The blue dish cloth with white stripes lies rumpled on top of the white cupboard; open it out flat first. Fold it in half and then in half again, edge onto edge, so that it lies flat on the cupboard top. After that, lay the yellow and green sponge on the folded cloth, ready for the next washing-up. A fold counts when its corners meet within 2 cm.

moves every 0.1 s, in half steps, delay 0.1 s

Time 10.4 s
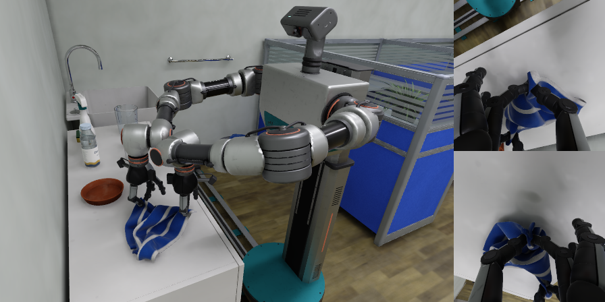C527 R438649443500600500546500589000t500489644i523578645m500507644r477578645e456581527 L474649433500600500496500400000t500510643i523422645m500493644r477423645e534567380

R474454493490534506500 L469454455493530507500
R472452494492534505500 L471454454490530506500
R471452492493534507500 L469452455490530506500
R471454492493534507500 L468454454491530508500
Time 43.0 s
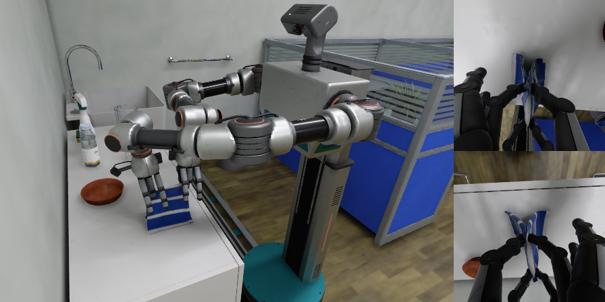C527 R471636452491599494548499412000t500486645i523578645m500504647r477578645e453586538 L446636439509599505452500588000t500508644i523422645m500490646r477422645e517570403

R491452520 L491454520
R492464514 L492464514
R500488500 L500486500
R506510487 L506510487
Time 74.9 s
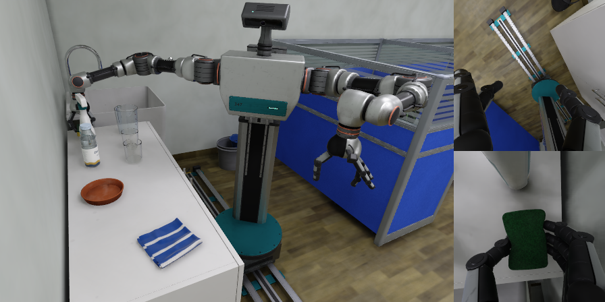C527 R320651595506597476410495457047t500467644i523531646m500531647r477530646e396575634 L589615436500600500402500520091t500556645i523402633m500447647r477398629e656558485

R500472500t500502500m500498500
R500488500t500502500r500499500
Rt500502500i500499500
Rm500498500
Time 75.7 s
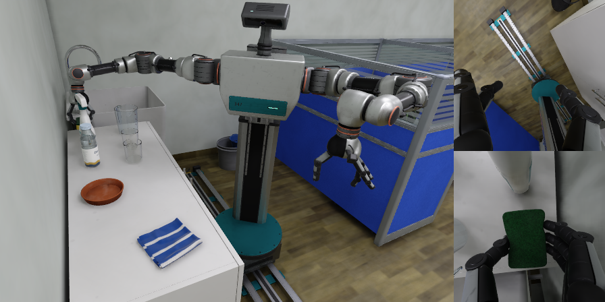C527 R322640597506597476410495457051t500463645i523531647m500532647r477531647e399573639 L588616436500600500402500520091t500556645i523402633m500447647r477398629e656558485

R537422543m500498499
R544420539t500503499
R553426528r500499500
R565436509
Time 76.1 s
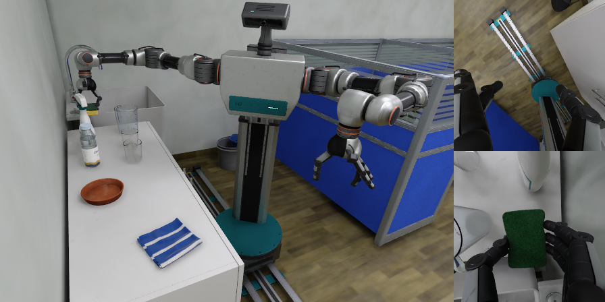C527 R330625605505597476410495458052t500462645i523531647m500532647r477531647e405570648 L589615436500600500402500520091t500556645i523402633m500447647r477398629e656558485

R578450488499498498500e543494546
R585466470499496498500t500505500r500498500
R587480454501496497500t500506500i500498500m500497500
R588488444500496496500i500497500r500497500
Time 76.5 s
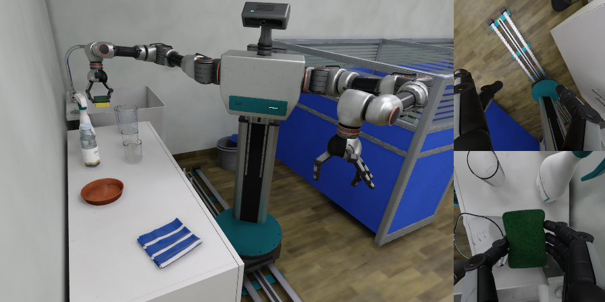C527 R347615601505597477410494456052t500462645i523531647m500532647r477532647e416567659 L589615436500600500402500520091t500556645i523402633m500447647r477398629e656558485

R590492443498496497500e525500520
R586492441498496497500t500504499e520506516
R582494436498496497500i500498499r500498499e505502504
R578498429499496498500e495500496
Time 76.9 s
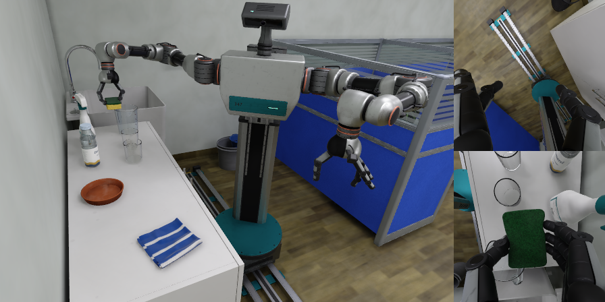C527 R369613586506597477412495454051t500463645i523531647m500532647r477531647e421566664 L589615436500600500402500520091t500556645i523402633m500447647r477398629e656558485

R572502423499496498500i500499500m500498500
R565504416498496497500t500503500
R557508411498496497500
R551510408499496498500e452504457
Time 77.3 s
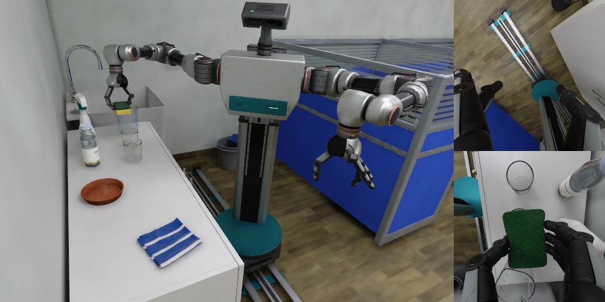C527 R382613571507597477413495451052t500463645i523532647m500532647r477531646e418565661 L589616436500600500402500520091t500556645i523402633m500447647r477398629e656558485

R550510407499496498500
R550512407499496498500
R548512408499496498500r500499500
R548510408497496499500e448506429
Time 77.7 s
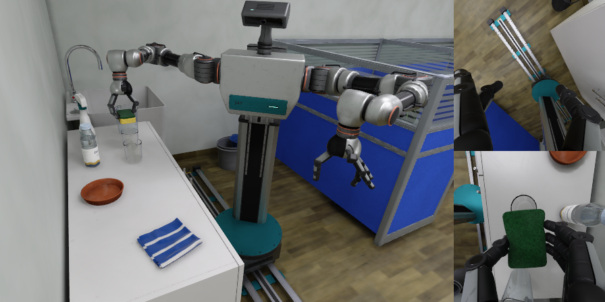C527 R393615551508597478414496449052t500462645i523532647m500532647r477531646e407565650 L589616436500600500402500520091t500556645i523402633m500447647r477398629e656557485

R546510409e449512423
R546510409497498499500
R548510408499496498500
R549512410500496500500
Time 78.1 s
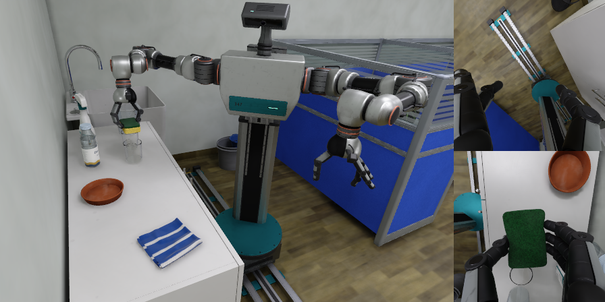C527 R403618530509597477415496447052t500462645i523532647m500532647r477532647e395566632 L589615436500600500402500520091t500556645i523402633m500447647r477398629e656558485

R548510411498496501500
R546510409
R546514409497498499500
R548516411500496500500
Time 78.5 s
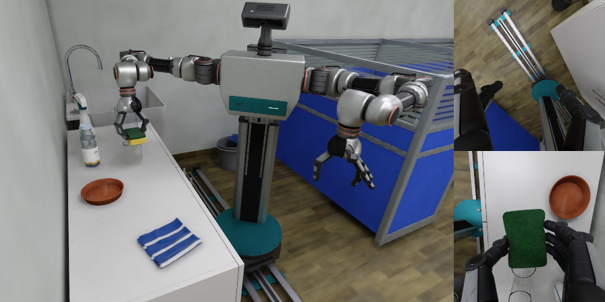C527 R414620510509597478417495445052t500462645i523532647m500532647r477532647e387569609 L589615436500600500402500520091t500556645i523402633m500447647r477398629e656558485

R549518412500496500500
R548518411497496499500
R548520411498496501500e505516400
R549522412
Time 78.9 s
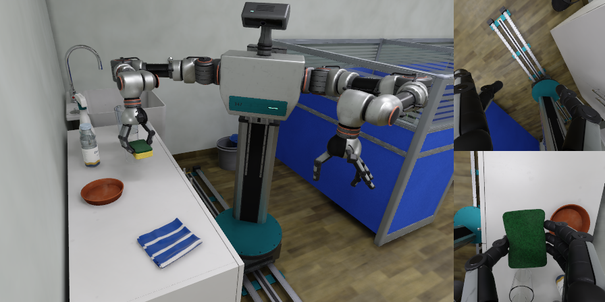C527 R425624489511597478418496442052t500462645i523532647m500532647r477532647e385574584 L589616436500600500402500520091t500556645i523402633m500447647r477398629e656558485

R548520411498498501500
R546522412497496499500
R547522413
R547522413498496501500
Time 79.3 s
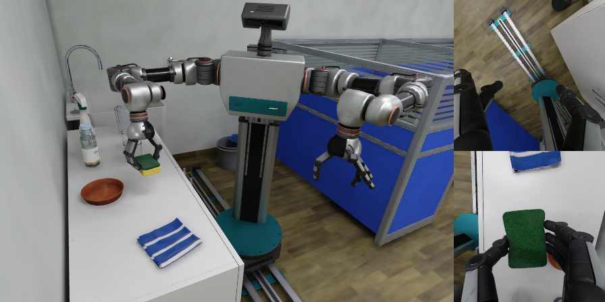C527 R437630467511597478420496441052t500462645i523532647m500532647r477532647e391579556 L589615436500600500402500520091t500556645i523402633m500447647r477398629e656558485

R548522411
R548522411498498501500
R546522412498496501500
R546522412
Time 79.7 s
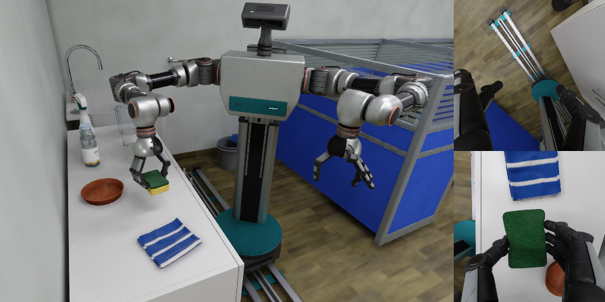C527 R446634450511597479421496439052t500462645i523532647m500532647r477532647e399582541 L589616436500600500402500520091t500556645i523402633m500447647r477398629e656558485

R546522412497498499500e562506425
R546524412497496499500
R544528413498496501500
R539538423
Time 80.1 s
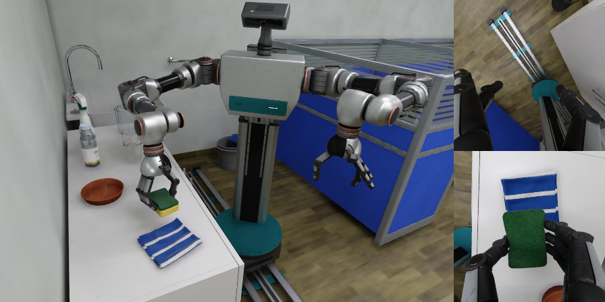C527 R458640427512597479423496436052t500462645i523532647m500532647r477532647e418585519 L589616436500600500402500520091t500556645i523402633m500447647r477398629e656558485

R531550440498498501500
R517560463
R504562483
R498556497
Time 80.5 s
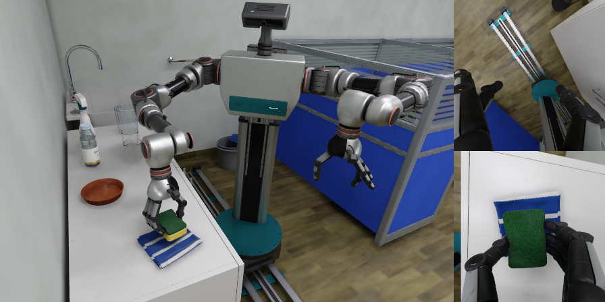C527 R463651418512597480424496435052t500462645i523532647m500532647r477532647e429589512 L589616436500600500402500520091t500556645i523402633m500447647r477398629e656558485

R497544499e504516502
R497528499
R498510501
R498502501
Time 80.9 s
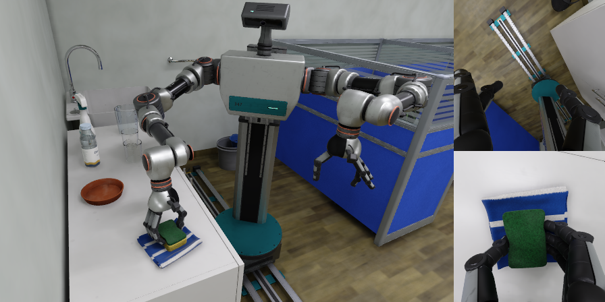C527 R463659418512597479424495435052t500462645i523532647m500532647r477532647e431593512 L589616436500600500402500520091t500556645i523402633m500447647r477398629e656558485

hold
hold
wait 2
Rt500499500i500503500m500503500r500503500
Rt500493500i500511500m500511500r500511500
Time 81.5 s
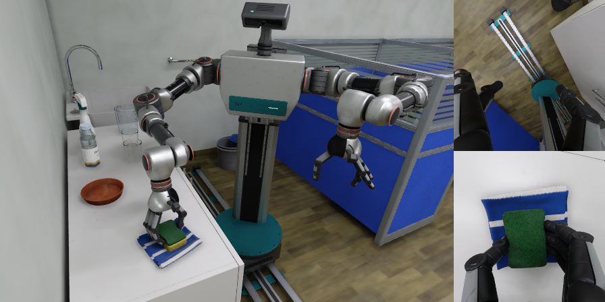C527 R463659418512597479424495435052t500462645i523532647m500532647r477532647e430593512 L589616436500600500402500520091t500556645i523402633m500447647r477398629e656558485

Rt500488500i500516500m500516500r500516500
Rt500489499i500515499m500515499r500515499
Ri500509499m500509499
Rr500504499
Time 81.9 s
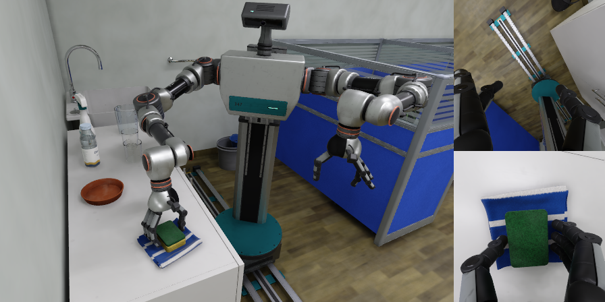C527 R463659418512597479424495435077t500452645i523547647m500547647r477547647e430593512 L589616436500600500402500520091t500556645i523402633m500447647r477398629e656558485

Ri500501500r500501500
hold
R500498500
hold
R500498500
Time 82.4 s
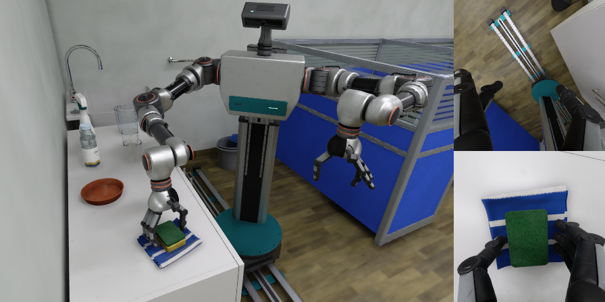C527 R463659418512597479424495435082t500449644i523549647m500549647r477549646e430593512 L589616436500600500402500520091t500556645i523402633m500447647r477398629e656558485

R500498500
R500498500
R500492500
R500468500
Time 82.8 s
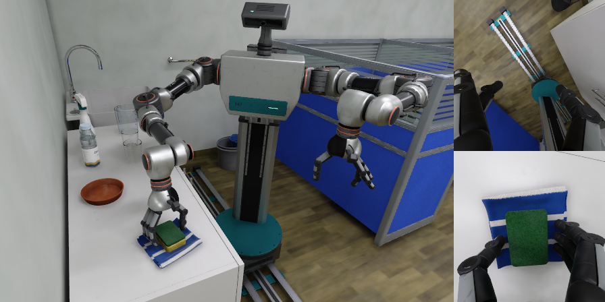C527 R463658418512597479424495435082t500449644i523549647m500549647r477549646e430593512 L589616436500600500402500520091t500556645i523402633m500447647r477398629e656558485

R499440503
R501428516
R501428532
R498434553e448468533
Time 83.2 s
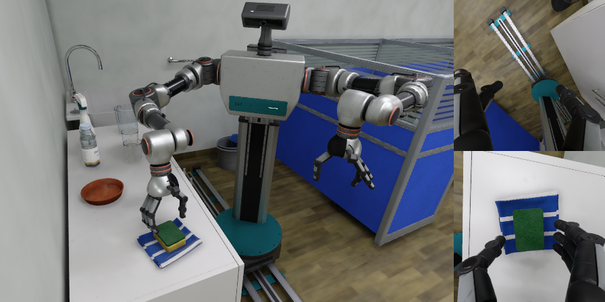C527 R463645421512597478424495435082t500449644i523549647m500549647r477549646e427588513 L589616436500600500402500520091t500556645i523402633m500447647r477398629e656558485

R497440570e438468544
R498448582
R497450585502500499500
R499454584
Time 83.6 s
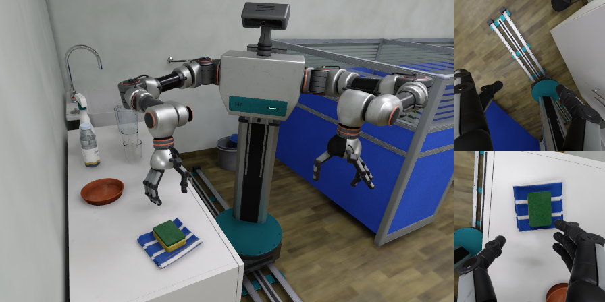C527 R463632437511597478424494436082t500449644i523549647m500549646r477549646e414582522 L589615436500600500402500520091t500556645i523402633m500447647r477398629e656558485

R499458581
R497462570
R498466560
R499474548
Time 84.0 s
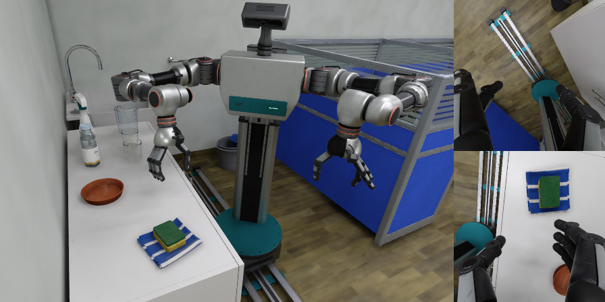C527 R462623453512597477424494436082t500449644i523549647m500549646r477549646e404579533 L589615436500600500402500520091t500556645i523402633m500447647r477398629e656558485

R499480536
R500490519
hold
hold
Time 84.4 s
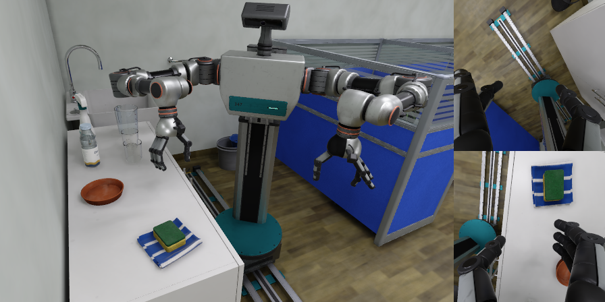C527 R462619460512597478424495436082t500449644i523549647m500549646r477549646e401577537 L589615436500600500402500520091t500556645i523402633m500447647r477398629e656558485

R500500500
hold
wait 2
R501500502
Re500494500
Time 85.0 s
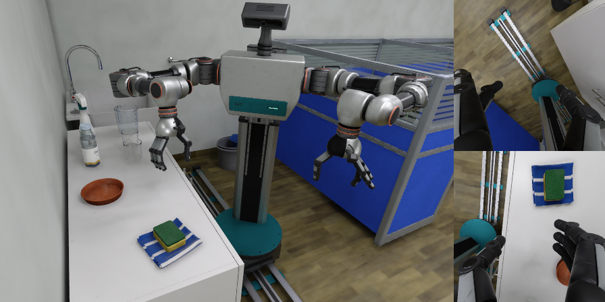C527 R462619460512597479424495436082t500449644i523549647m500549646r477549646e401577537 L589615436500600500402500520091t500556645i523402633m500447647r477398629e656558485

hold
hold
hold
hold
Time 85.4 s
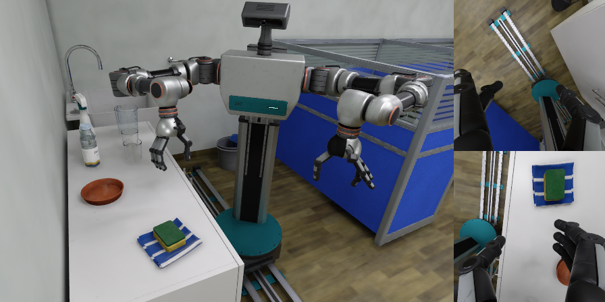C527 R462619460512597479424495436082t500449644i523549647m500549646r477549646e401576537 L589616436500600500402500520091t500556645i523402633m500447647r477398629e656558485

hold
hold
hold
hold
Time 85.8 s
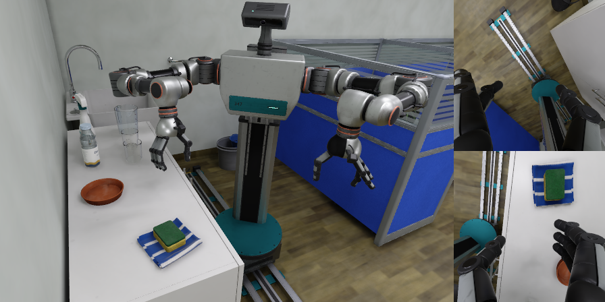C527 R462619460512597479424495436082t500449644i523549647m500549646r477549646e401576537 L589616436500600500402500520091t500556645i523402633m500447647r477398629e656558485

hold
hold
hold
hold
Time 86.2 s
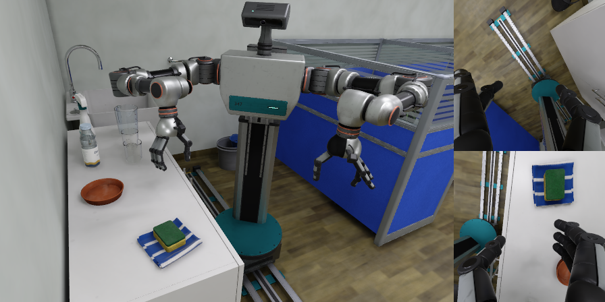C527 R462619460512597479424495436082t500449644i523549647m500549646r477549646e401576537 L589615436500600500402500520091t500556645i523402633m500447647r477398629e656558485

done
